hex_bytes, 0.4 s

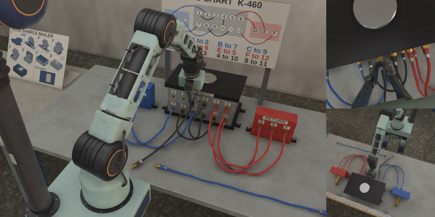R 130 803 1096, 8 97 22, 93 0 -37, 18. Base. Camera 1782, 0 61 80, 100 0 0

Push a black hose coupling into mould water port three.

8657FF81B800800800FFF800800800
